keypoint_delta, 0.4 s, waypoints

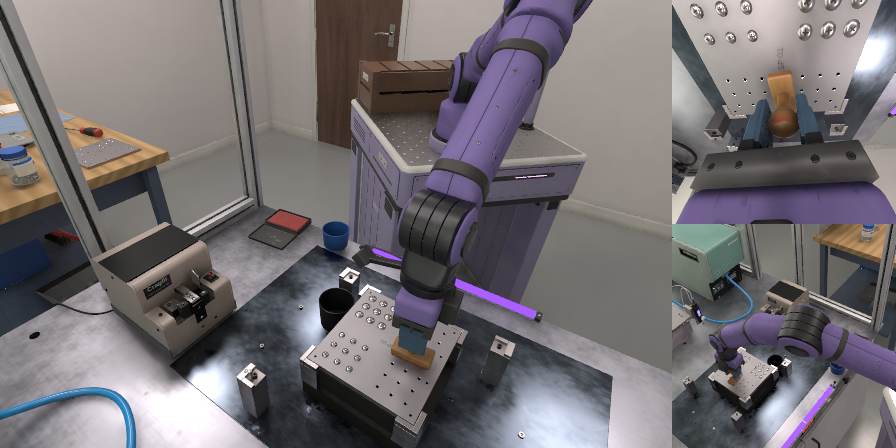R 123 433 357, 1 100 0, 46 0 89, 30. Camera 573, 1 56 83, 100 -1 0

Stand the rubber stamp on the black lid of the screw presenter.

R486453506503499507497499494
